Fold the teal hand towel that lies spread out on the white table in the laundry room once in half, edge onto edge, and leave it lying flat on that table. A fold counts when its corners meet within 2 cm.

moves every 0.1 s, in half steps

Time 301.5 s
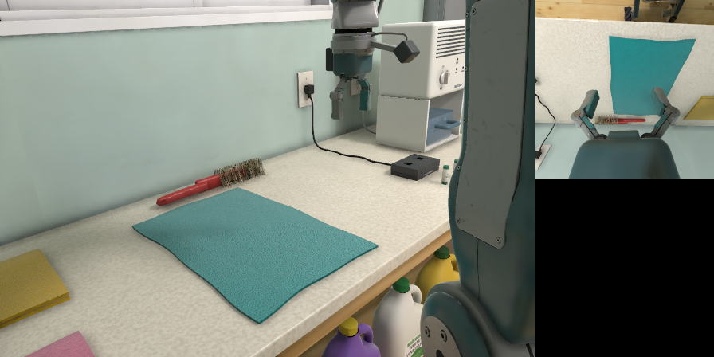C521 R532537412500600500432499427070

R501498498
B500496500
B500485500
B501471500
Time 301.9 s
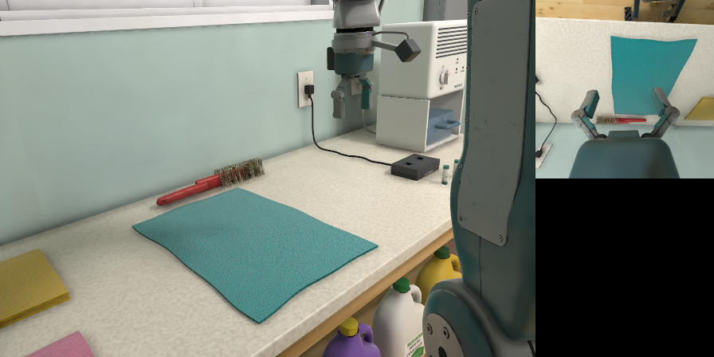C521 R534537414500600500432500427070

B502457500
B502448500
B501443500
B501442499
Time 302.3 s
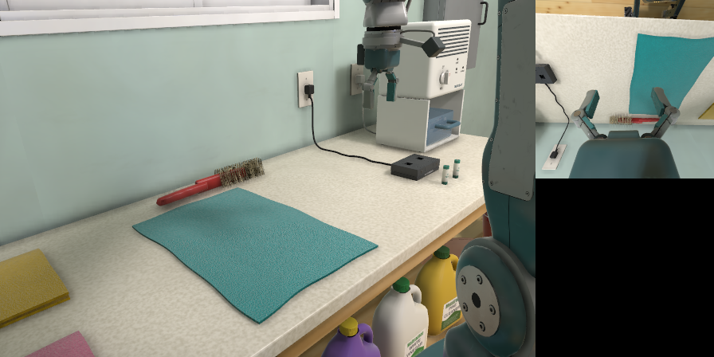C521 R551537433500600499432499427070

B502445499
B502452500
B501462500
B501474500
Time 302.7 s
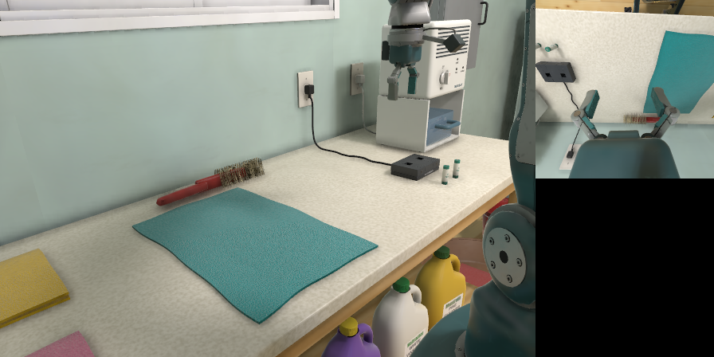C521 R565537449499600499432499427070

B500488500
hold
hold
hold
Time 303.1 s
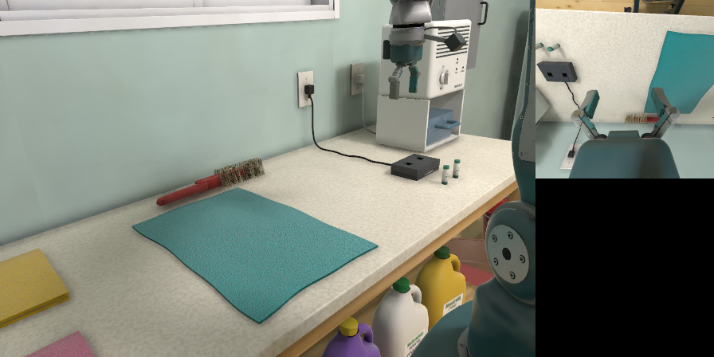C521 R564537448500600500432500427070

R503498502
hold
hold
hold
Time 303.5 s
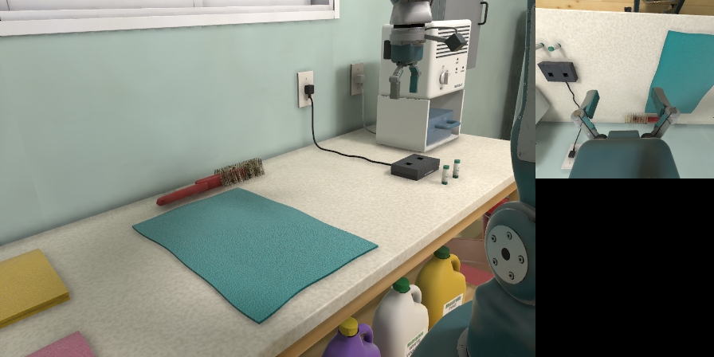C521 R565537449500600499432499427070

hold
hold
R473500513500490500500
R443506527500478500500
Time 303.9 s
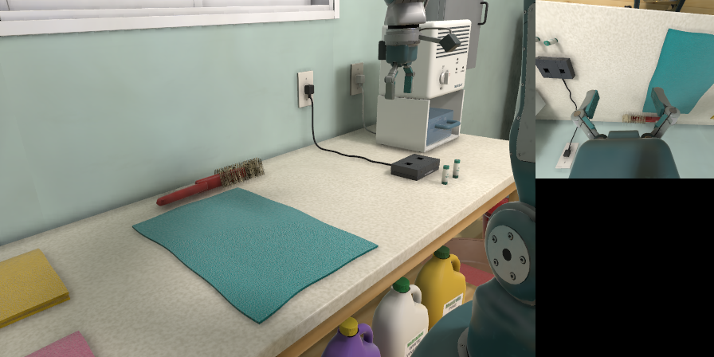C521 R561538451500600499436499423070

R417512538500466500500
R402518545499460502500
R396524548499458502500
R396528548500458500500
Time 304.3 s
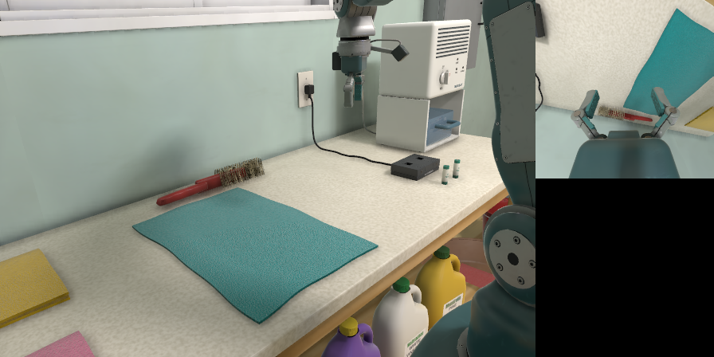C521 R539543461500600498461498408070

R399532547502458501500
R399536547500458503500
R401540547499458502500
R402546545499458502500
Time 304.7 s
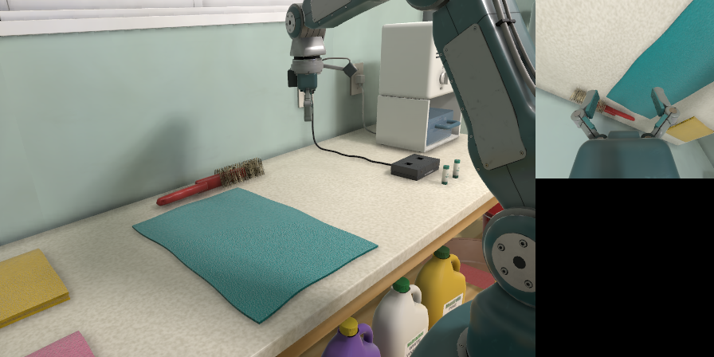C521 R516552472501600497493497400070

R406550543502458501500
R409554543502458501500
R410560541499458502500
R412566542499458502500
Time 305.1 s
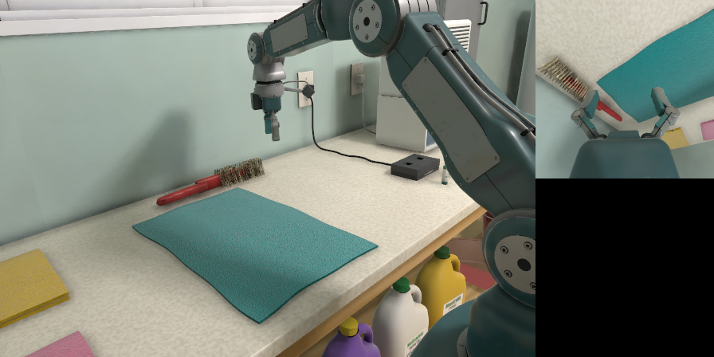C521 R496565481501600497525497403070

R416570540502458501500
R421572536502458501500
R432572532500460500500
R443572527500464500500
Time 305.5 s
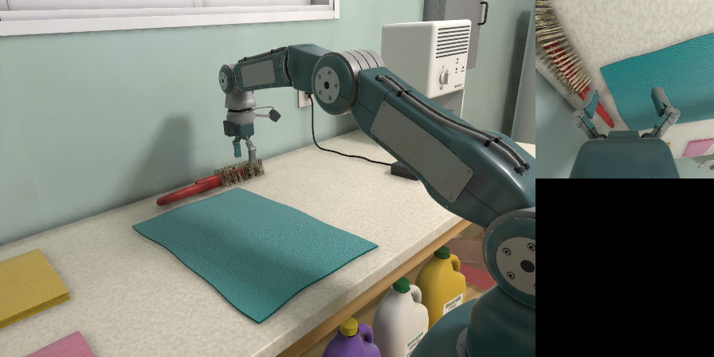C521 R479581489502600497553496415070

R456566522502470501500
R469560515502474501500
R487540508500484500500
R498516503500494500500
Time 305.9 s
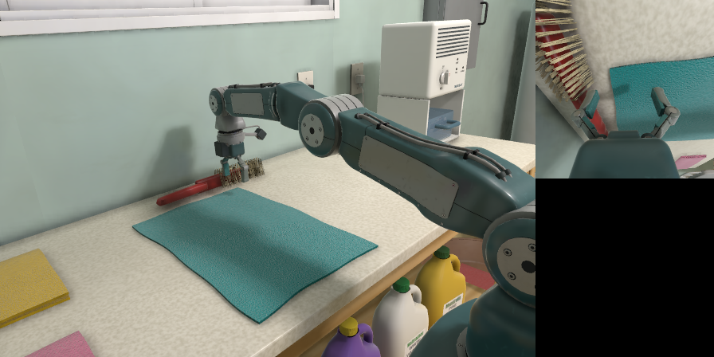C521 R473593492503600497566496425070

hold
hold
hold
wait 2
R504494498
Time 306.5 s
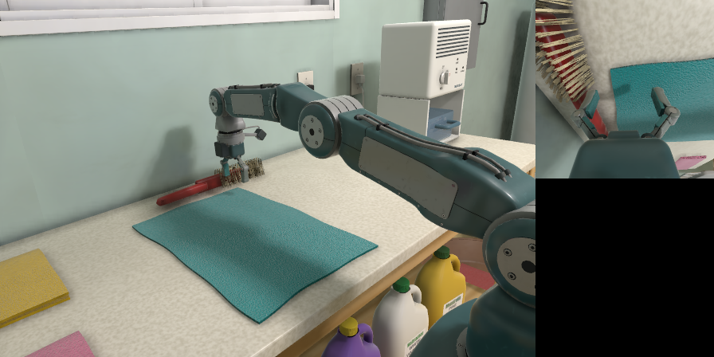C521 R473593492503600498566497425070

R505494496
hold
hold
R506524495
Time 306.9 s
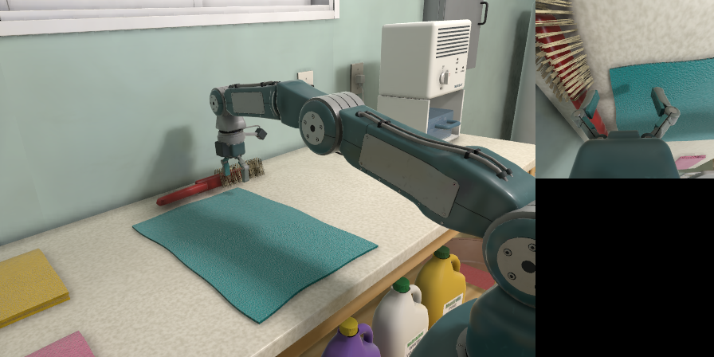C521 R473593492502600498566497425070

R510550490
R509546492
R505526496
R504518498
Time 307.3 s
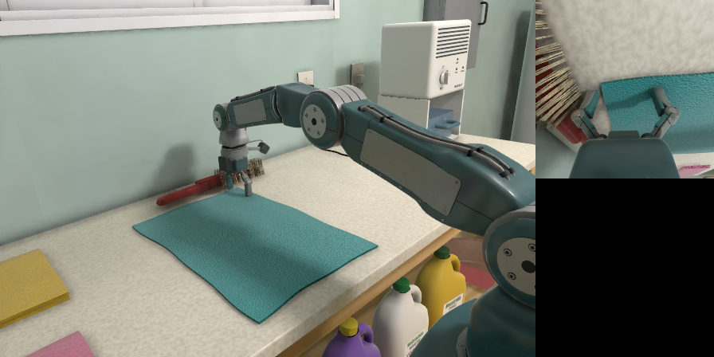C521 R475602491503600498566497425070

R501514498
hold
hold
R505504496500498503489
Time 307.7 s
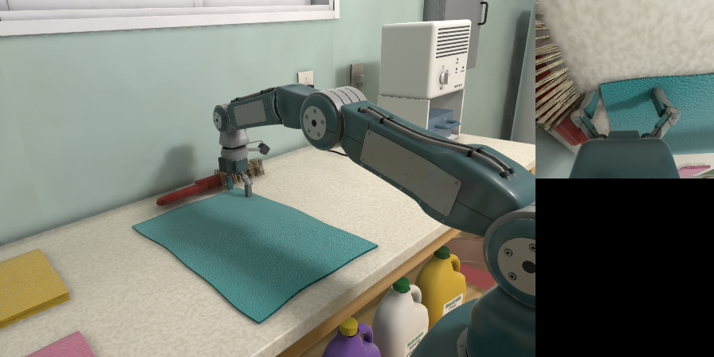C521 R475602490503600497566496425070

R509500492500498503479
R510496490
R510494490500500500490
R510500490500500500490
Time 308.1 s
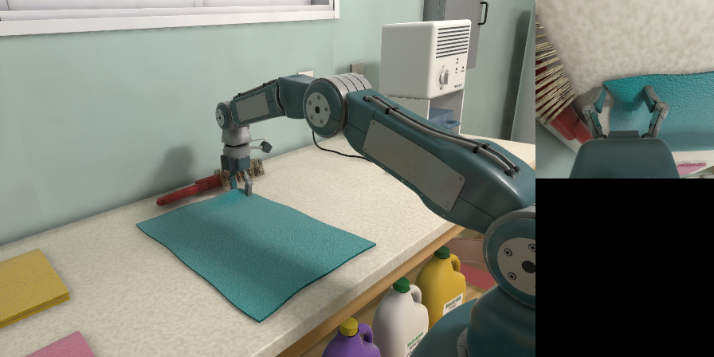C521 R477601488502600497566497425057

R510502490500500500490
R510496490500500500490
R511498488500500500490
R508500489500500500490
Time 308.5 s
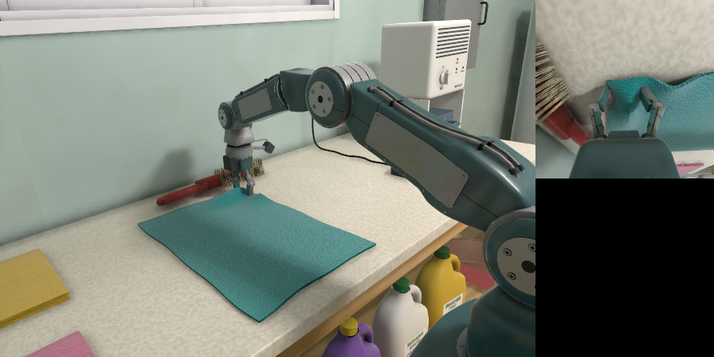C521 R478600487502600497566497425042

R508498489500500500490
R512502487500500500490
R513502485500500500490
R511502488500500500490
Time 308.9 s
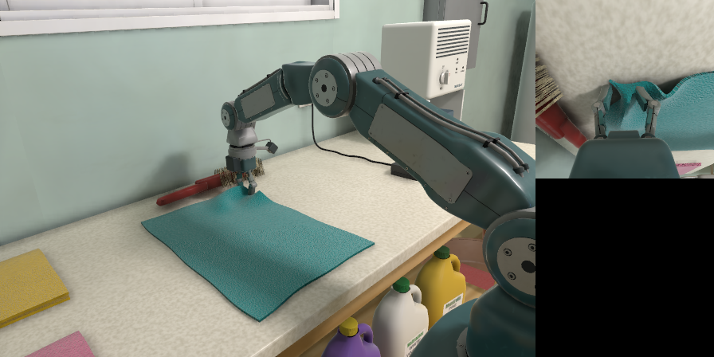C521 R480600484502600498566497425036

R505502494500500500490
R502502497500500500490
R502502497500500500490
R501504498500500500490
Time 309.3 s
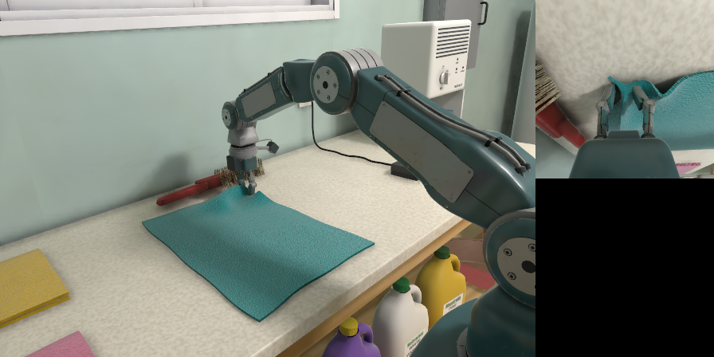C521 R481599484502600498566497425025

R500504500500500500490
R500504500500500500490
R501506498500500500490
R501506498500500500492
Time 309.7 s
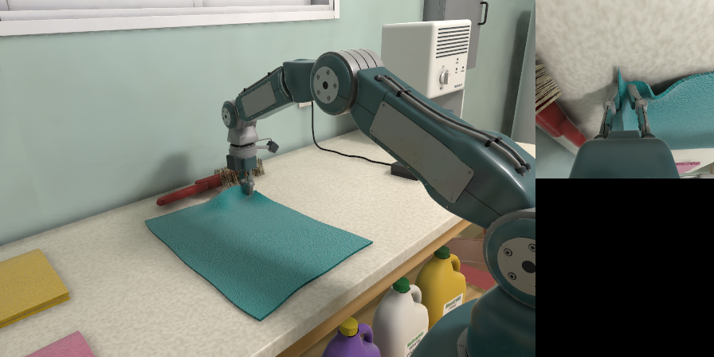C521 R481599484502600497566497425011

R501508498501500498493
R501508498501500498495
hold
hold
hold
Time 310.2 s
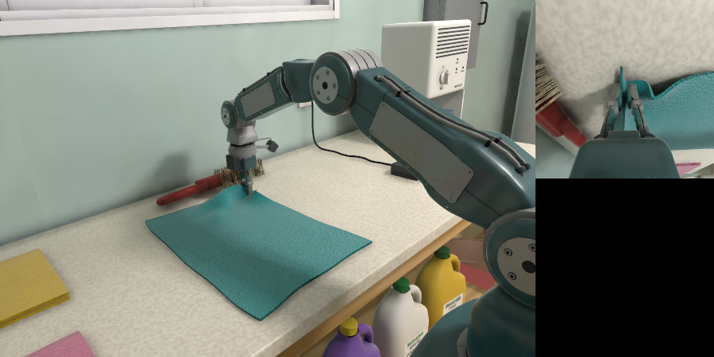C521 R480599484502600498566497425006

R501510498500500500490
hold
hold
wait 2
R507486498
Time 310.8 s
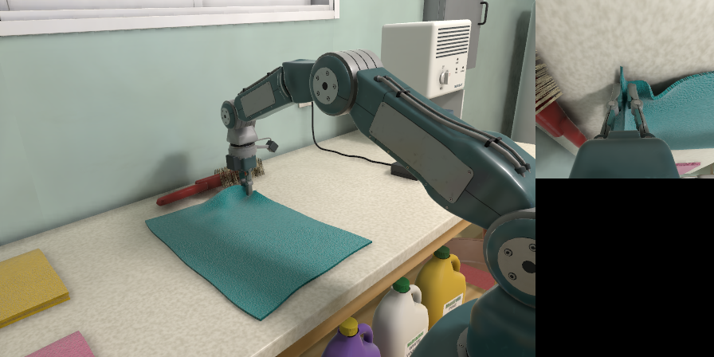C521 R481599484502600498566497425005

R515460493
R535428483
R552406469
R561404451500500503500
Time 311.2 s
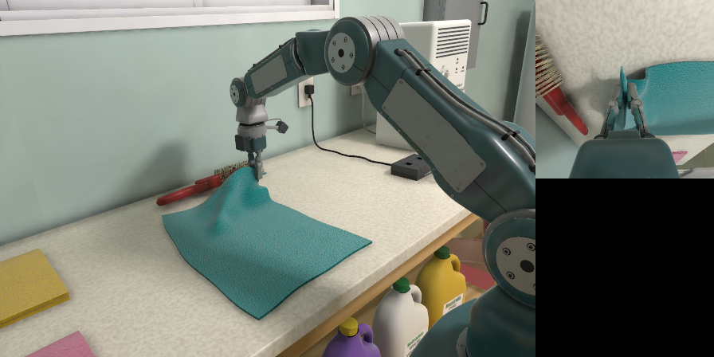C521 R489583479502600498566498425005

R563412435
R564424426
R568434421500500500500
R573452417
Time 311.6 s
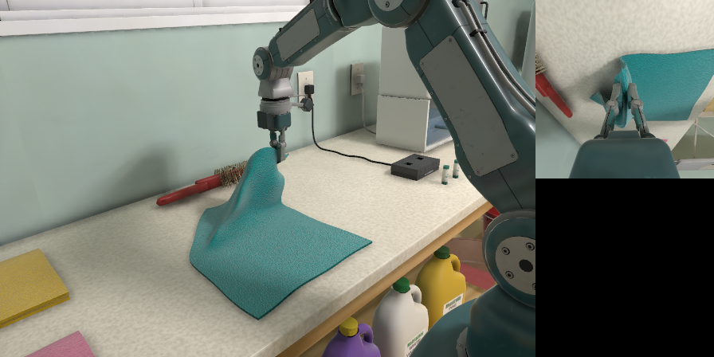C521 R504568463501600499566499425005

R575474414
R575510414500500500500
R573538417502500501500
R569558419
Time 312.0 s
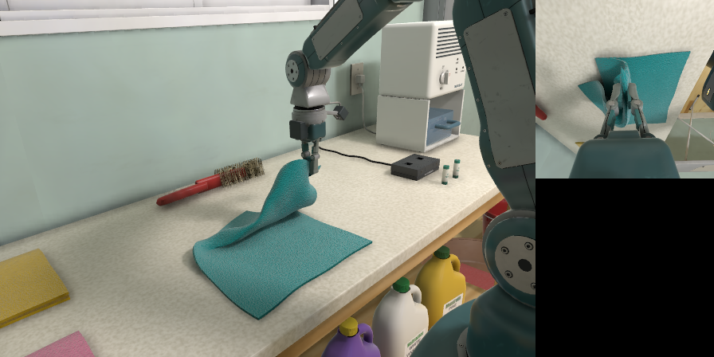C521 R520573444500600500566499425005

R564564426
R553558442
R538548458
R519526477
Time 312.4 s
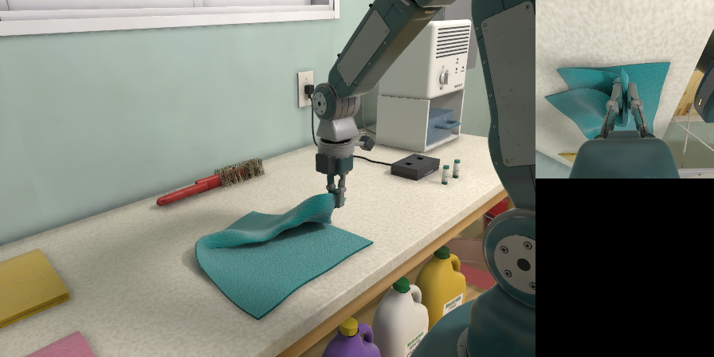C521 R530586433501600499566499425005

hold
hold
R503496500502498501500
hold
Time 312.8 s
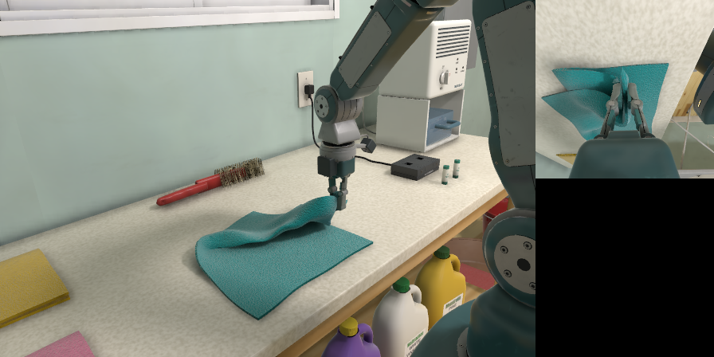C521 R530586433500600500567500425005

hold
hold
hold
R500498500
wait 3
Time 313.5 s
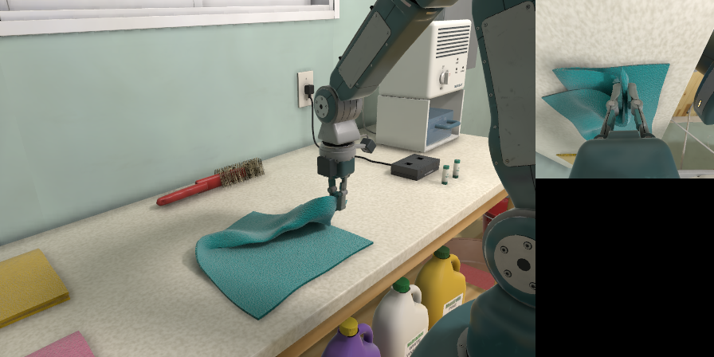C521 R530586433500600500567500425005

R517534490
R529566484500498503500
R524548488
R509514494
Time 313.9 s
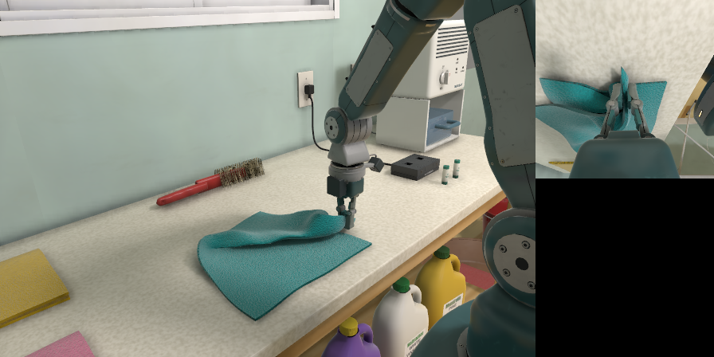C521 R534596431499600500567500426005

hold
hold
R503496500500500500516
R506494495
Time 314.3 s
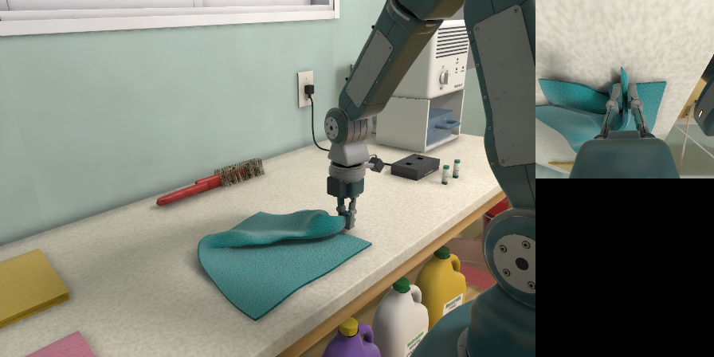C521 R534595430500600500567500426009

R513490489500500500537
R516482485
R516470482500500500524
R512450487
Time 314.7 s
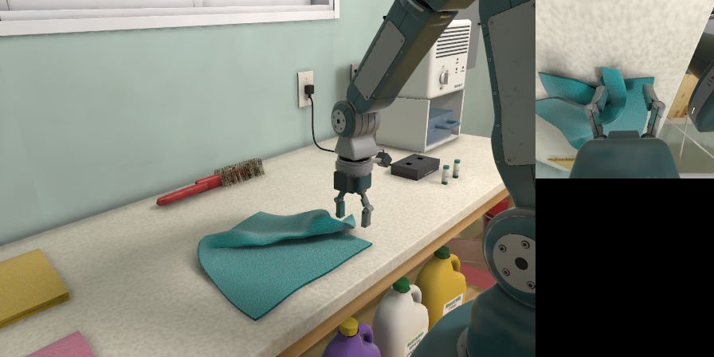C521 R537591427500600500567500426052

R505434494500504500509
R476440509498522499500
R444454526498540499507
R420472538498554499500
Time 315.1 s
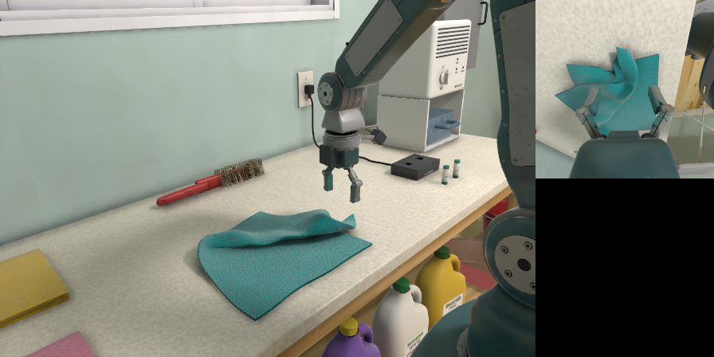C521 R529579431500600500550500413064

R405486545498560499507
R399498547500562500500
R399504547499564502500
R400510545499564502500
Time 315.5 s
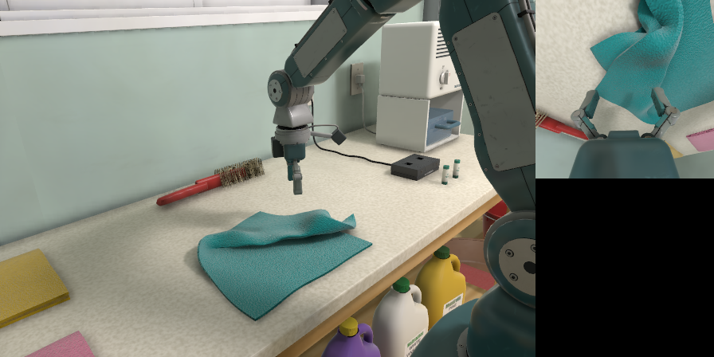C521 R507579441501600498504498400070

R402518545499562502500
R405530545500564503500
R412540542500562503500
R439544529500550503500
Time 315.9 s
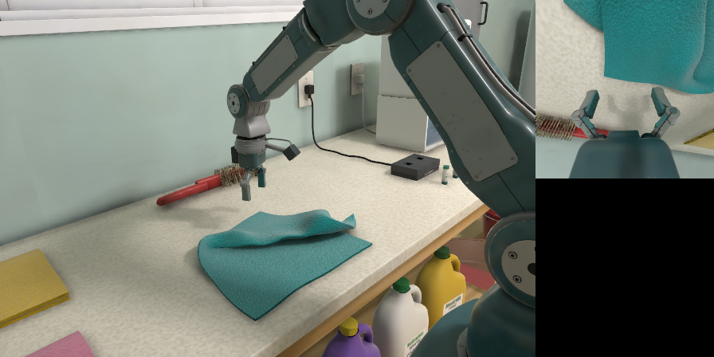C521 R486587450500600497458497409070

R467542515500536503500
R487524508500518503500
R499506502
hold
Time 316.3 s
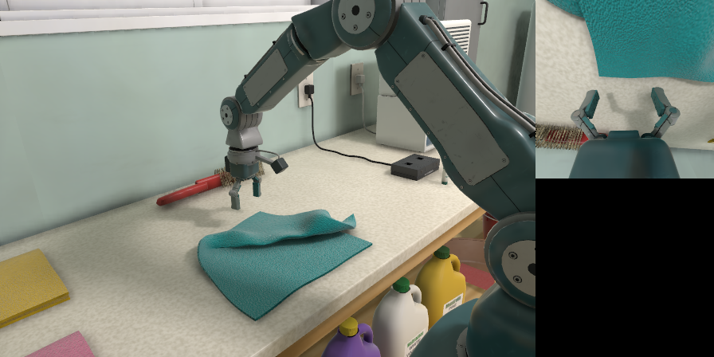C521 R483592451498600497448497415070

R503498500500500500500
hold
R506502499500502500500
R526528499500510500500
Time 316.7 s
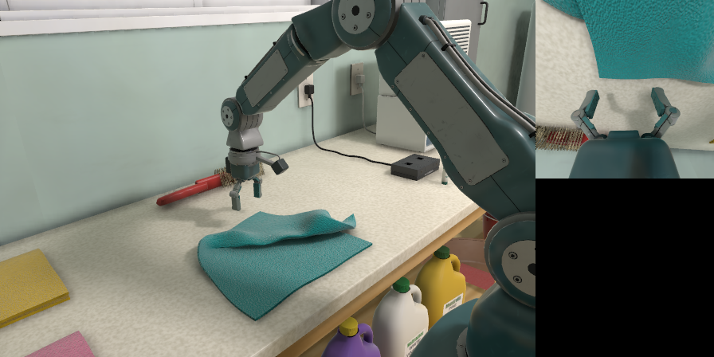C521 R484593451499600498446497416070

R543552499500516500500
R533550499500512500500
R511534498500504500490
R499512494
